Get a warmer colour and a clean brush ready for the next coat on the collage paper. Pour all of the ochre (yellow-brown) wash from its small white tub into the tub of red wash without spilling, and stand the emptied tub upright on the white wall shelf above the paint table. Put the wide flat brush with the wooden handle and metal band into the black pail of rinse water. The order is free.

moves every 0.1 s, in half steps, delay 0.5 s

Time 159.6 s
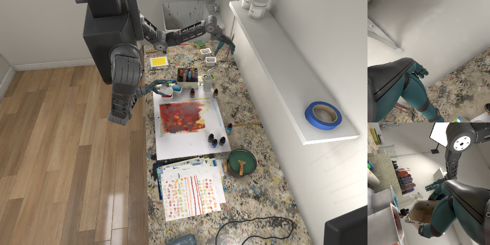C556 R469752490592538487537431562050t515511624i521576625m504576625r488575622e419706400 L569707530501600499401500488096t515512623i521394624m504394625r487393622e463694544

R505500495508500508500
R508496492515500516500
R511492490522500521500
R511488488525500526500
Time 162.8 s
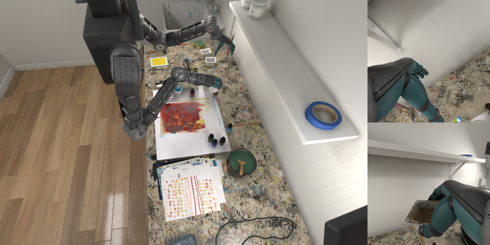C556 R549689442559573535577464448050t515511624i521576625m504576625r488575622e449709381 L568707530501600499401501488096t515512623i521394624m504394625r487393622e463694544

R535394465525518508500e624446512
R535394465523518507500e616440523
R535394465521516507500e607430527
R544398471513510505500e600422511
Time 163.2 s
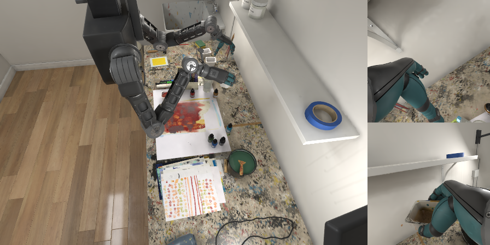C556 R560670434559570541571479433050t515511624i521576625m504576625r488575622e471706386 L569707530501600499401501488096t515512623i521394624m504394625r487393622e463694544

R555404474e588418500
R576420481e573424505
R592438491500500500500e555434511
R607466500e540448513
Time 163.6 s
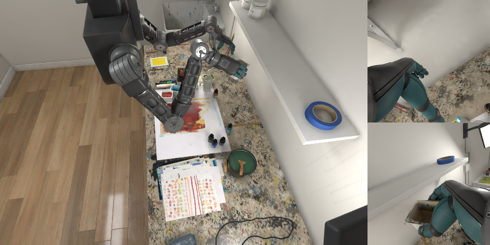C556 R568648426560566545563496423050t515511624i521576625m504576625r488575622e495694390 L569707530501600499401500488096t515512623i521394624m504394625r487393622e463694544

R611490507e527462515
R612512514e520474513
R601524515500500498500
R573540511
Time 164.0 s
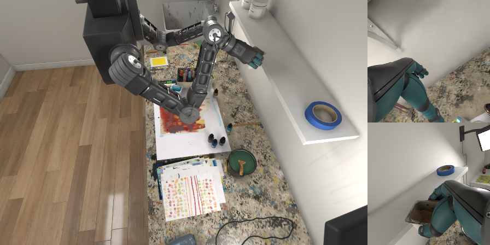C556 R581629422560565546561500421050t515511624i521576625m504576625r488575622e511678391 L569707530501600499401501488096t515512623i521394624m504394625r487393622e463694544

R541550508t501521498r499496499
R518548504
R506534501
R502516500
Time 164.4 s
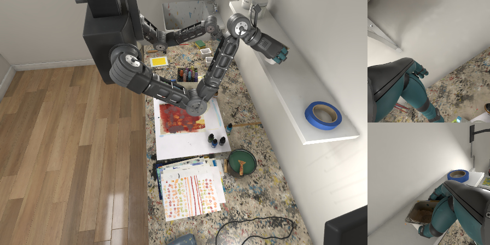C556 R604627424559566546561500421050t515511624i521576625m504576625r488575622e516671394 L568707530501600499401500488096t515512623i521394624m504394625r487393622e463694544

hold
hold
R500502500t500516499i500492499m501495499r500498500
R498502500t500505500i500497500m500498500r500499500
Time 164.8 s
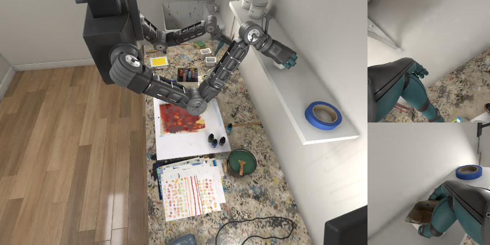C556 R612636425560566546561500421050t515511624i520576625m504576625r487575622e514674394 L568707530500600499401500488096t515512623i521394624m504394625r487393622e463694544

R490494491t500499500i500501500m500501500r500501500
R477482482t500497500i500503500m500503500r500503500
R462468471t500496500i500505500m500505500r500505500
R449456462t500485499i500518499m500515500r500520500
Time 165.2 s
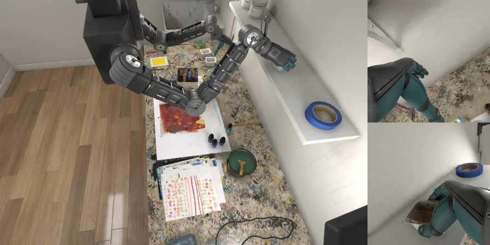C556 R612637425560565546561500421050t515511624i520576625m504576625r487575622e514675394 L569707530501600499401500488096t515512623i521394624m504394625r487393622e463694544

R437448453t500486500i500517500m500518500r501517500e502492472
R432444447t500493500i500511500r501513499e505486468
R436446450m500505499
R444454456t500503500r500502500
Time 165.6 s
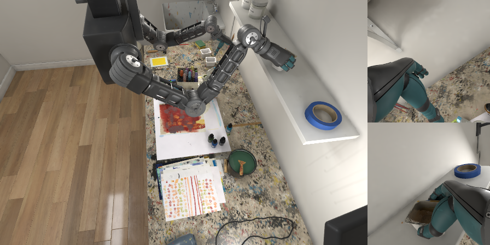C556 R609635422560565546561500421056t515508624i521579625m504578626r487577622e514675393 L568707530500600499401500488096t515512623i521394624m504394625r487393622e463694544

R458464468
R472476479
R486488491
hold
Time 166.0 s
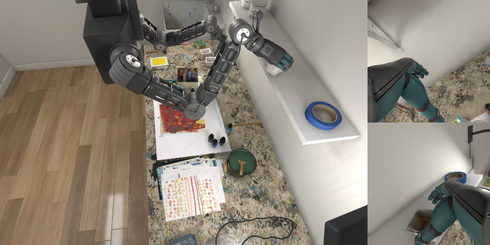C556 R596624412560565546561500421086t515495624i521597625m504596626r488596622e514673387 L569707530501600499401500488096t515512623i521394624m504394625r487393622e463694544

hold
hold
R505512505t500504500i500499500m500498500r500498500
R511524513t500508501i500496501m500497501
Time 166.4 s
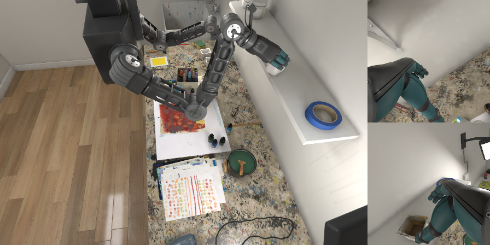C556 R588618406560565546561500421084t515498624i521596625m504596625r487597622e515671385 L569707530501600499401500488096t515512623i521394624m504394625r487393622e463694544

R521540523500502500500t500503500i500498500m500498500
R528550529t500498500m500500501
R537558535500502500500m500501500
R543560537
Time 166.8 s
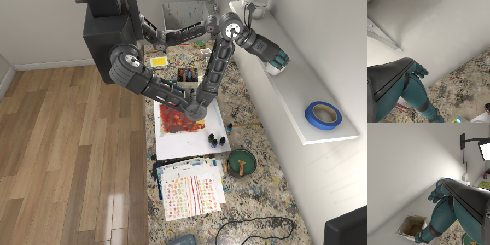C556 R588617406560565546561500421083t515498624i521596625m504596625r487597622e515671385 L569707530501600499401500488096t515512623i521394624m504394625r487393622e463694544

R542550532
R533538524e493510503
R523526518
R516518512
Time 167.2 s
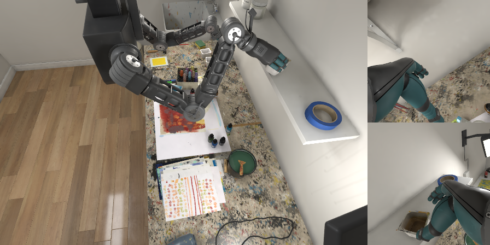C556 R592626411560565546560500420078t515501625i521594626m504594626r488595622e512677388 L569707530500600499401500488096t515512623i521394624m504394625r487393622e463694544

R509510506
hold
R500500500
hold
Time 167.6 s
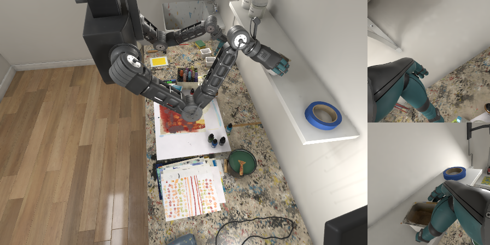C556 R600636417561565545560500420080t515500625i521594625m504594625r488595622e510679389 L569707530500600499401500488096t515512623i521394624m504394625r487393622e463694544

Rt500504500i500496500m500495500r500495500
R500498500
Rt500504500i500496500m500495500r500495500
R500498500t500504500i500495500m500495500r500495500
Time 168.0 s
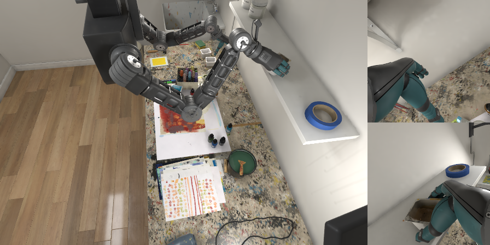C556 R602638419561565545560500420080t515500625i521594625m504595625r488595622e510680390 L569707530501600499401500488096t515512623i521394624m504394625r487393622e463694544

Rt500504500m500495500r500495500
Ri500495500m500495500r500495500
Rt500504500i500495500m500495500r500495500
Ri500495500m500495500r500495500
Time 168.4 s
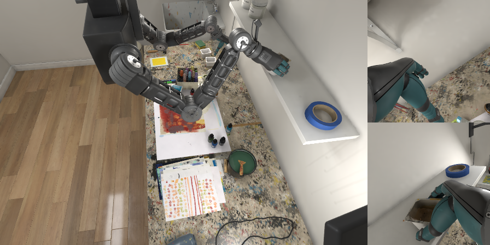C556 R602637419561565545560500420072t515503625i521591625m504590625r488591622e510680390 L568707530501600499401500488096t515512623i521394624m504394625r487393622e463694544

Rt500504500i501495500m500495500r500495500
Rt500504500i501495500m500495500r500495500
Rt500499500i500495500m500495500r500495500
Rt500504500i500498500m500499500r500496500
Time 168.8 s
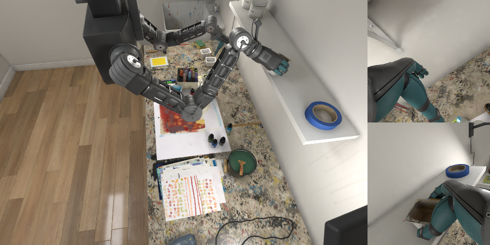C556 R602637419561565545560500420063t515507625i520585625m504584625r488585622e510679390 L569707530501600499401500488096t515512623i521394624m504394625r487393622e463694544

R500498500t500513499i500495499m500498499
R505492503t501522498i500492499m500497499
R517486508t501521497i499490498m500495498r500497499
R535488516t500521497i499487498m500492498
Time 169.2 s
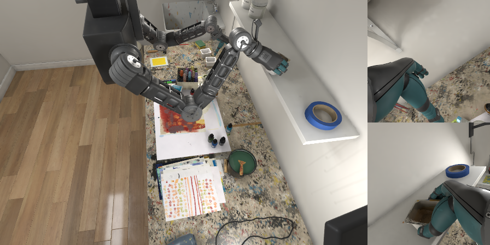C556 R602637419561565545560500420055t515509625i521580626m504579626r488579622e510679390 L569707530501600499401500488096t515512623i521394624m504394625r487393622e463694544

R550494524
R549502526
R542506522
R526512512
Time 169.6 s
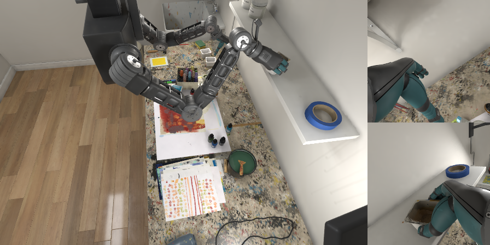C556 R602636419561565545560500420051t516512624i521579625m504578625r488577622e511678391 L568707530500600499401500488096t515512623i521394624m504394625r487393622e463694544

R511516505
hold
R500504500
hold
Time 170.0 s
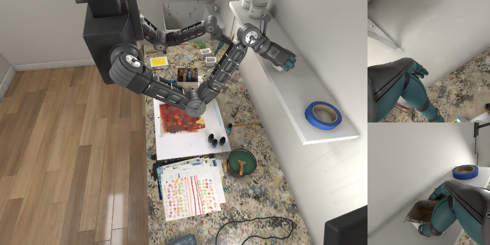C556 R612635424560566545560500420050t516513624i520578625m504577625r487577621e515673395 L569707530501600499401500488096t515512623i521394624m504394625r487393622e463694544

hold
Rt500510499i500494499m500497499r500499500
R500502500t500501500i500500501m500499500r500500501
R500500500t500498500i500502500m500502500r500502500
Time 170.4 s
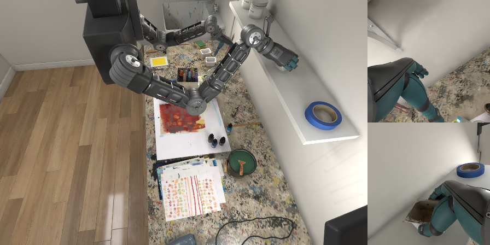C556 R614637425561565545560500420050t516513624i520578625m504577625r487577621e515674395 L569707530501600499401500488096t515512623i521394624m504394625r487393622e463694544

Rt500496500i500504500m500504500r500504500
Rt500491500i500511500m500512500r500512500
Rt500478499i500522500m500523500r500522500
Rt500484499i500515500r500520500
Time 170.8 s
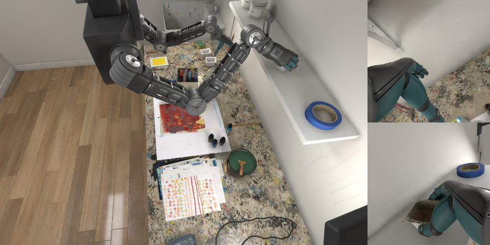C556 R614637425561565545560500420051t516512624i521578625m504578625r487577621e515674395 L569707530501600499401500488096t515512623i521394624m504394625r487393622e463694544

R499498498i500507499
R490490491t500499500i500502500m500503500
R477480484
R461468473i500502500
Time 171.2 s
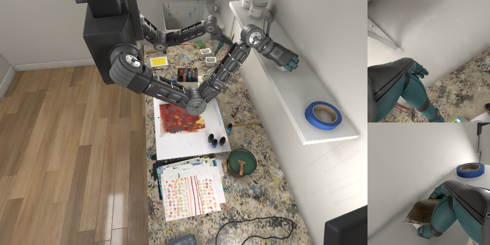C556 R614637425561565545560500420068t516504625i521588626m504587625r487586622e515674395 L568707530500600499401500488096t515512623i521394624m504394625r487393622e463694544

R447458461e500498475
R437450453e503494470
R432444449e504490472
R435446452e505486477
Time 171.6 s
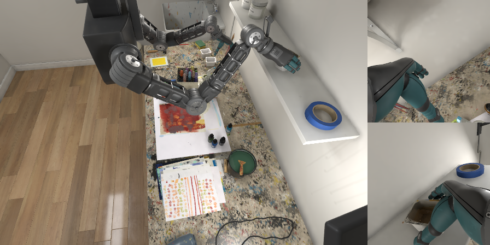C556 R613636424561565545560500420096t516491624i521601625m504603625r487602622e515674394 L569707530501600499401500488096t515512623i521394624m504394625r487393622e463694544

R442452458
R458466470
R472478479
R486488489
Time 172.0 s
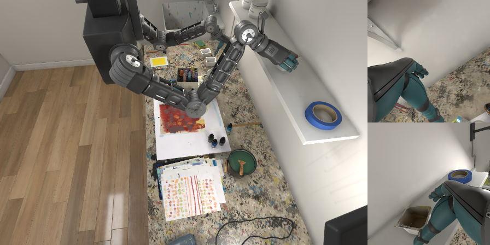C556 R602627415561565545560500420096t516491624i521603625m504603625r487602622e515673389 L568707530500600499401500488096t515512623i521394624m504394625r487393622e463694544

hold
hold
hold
hold
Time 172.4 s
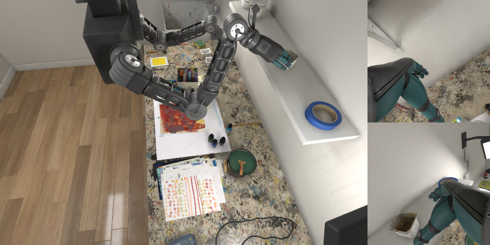C556 R591618408561565545560500420096t516491624i521603625m504603625r487602622e516671386 L568707530501600499401500488096t515512623i521394624m504394625r487393622e463694544

hold
hold
hold
hold
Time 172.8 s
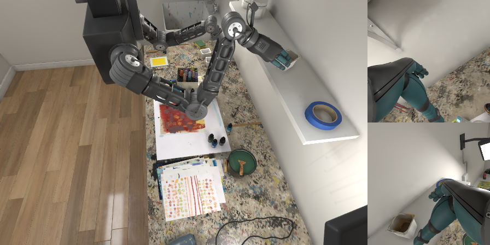C556 R590617407561565545560500420096t516491624i521603625m504603625r487602622e516670386 L568707530500600499401500488096t515512623i521394624m504394625r487393622e463694544

hold
hold
hold
hold
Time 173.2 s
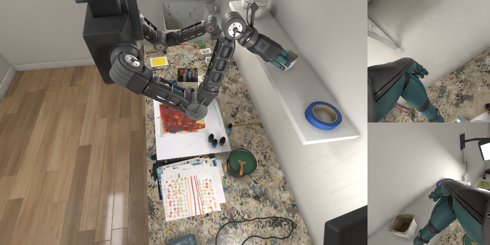C556 R590617407561565545560500420096t516491624i521603625m504603625r487602622e516670386 L569707530501600499401500488096t515512623i521394624m504394625r487393622e463694544

hold
hold
hold
hold
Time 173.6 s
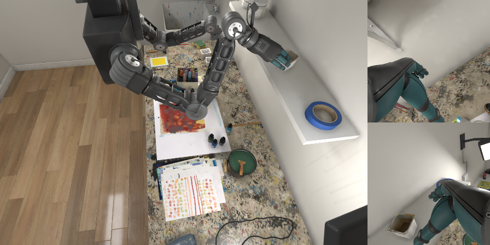C556 R590617407561565545560500420096t516491624i521603625m504603625r487602622e516670386 L569707530501600499401500488096t515512623i521394624m504394625r487393622e463694544

hold
hold
hold
hold
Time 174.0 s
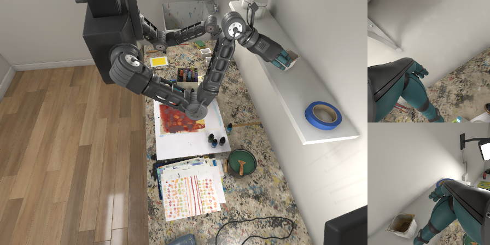C556 R590617407561565545560500420096t516491624i521603625m504603625r487602622e516670386 L569707530501600499401500488096t515512623i521394624m504394625r487393622e463694544

done
